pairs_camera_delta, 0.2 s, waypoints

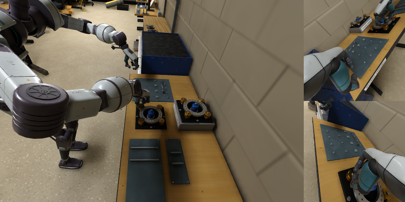R -65 30 1010, -10 74 66, 68 -43 59, 0, tips 24 42 133, 27 70 136, 9 55 81. L -170 -274 1263, -8 74 66, -93 -30 22, 9, tips 24 -37 133, 27 -79 135, 8 -54 93. Base. Camera 1554, 8 -74 -66

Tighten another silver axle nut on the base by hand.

R: position x=-1 y=+1 z=+0 rotation rx=-1.3 ry=+12.3 rz=+10.3 thumb thumb_x=+2 thumb_y=+4 thumb_z=-1 index index_x=+1 index_y=-3 index_z=-2 middle middle_x=+0 middle_y=+0 middle_z=+0 | L: position x=+0 y=+0 z=+0 grip=-1 thumb thumb_x=+0 thumb_y=+1 thumb_z=+0 index index_x=+0 index_y=+0 index_z=+0 middle middle_x=+0 middle_y=+0 middle_z=+0 | base forward=+0 left=+0 turn_left=+0.0
